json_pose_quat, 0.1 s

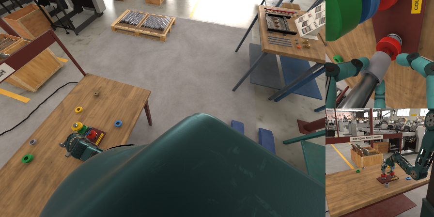R 552 163 131, 35 38 -86, -92 31 -24, 47, tips 0 -28 152, 34 19 153, -25 14 154. Base. Camera 72 -51 852, 31 -38 -87, -78 -63 0
{"arm": {"position": [0.552, 0.163, 0.131], "rotation": [0.264, -0.586, 0.765, 0.045], "gripper": 0.047, "thumb": [0.000, -0.028, 0.152], "index": [0.034, 0.019, 0.153], "middle": [-0.025, 0.014, 0.154]}, "base": [0.000, 0.000, 0.000]}

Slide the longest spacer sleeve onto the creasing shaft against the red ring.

{"arm": {"position": [0.551, 0.163, 0.112], "rotation": [0.262, -0.587, 0.765, 0.044], "gripper": 0.032, "thumb": [0.000, -0.018, 0.149], "index": [0.034, 0.020, 0.153], "middle": [-0.012, 0.008, 0.149]}}
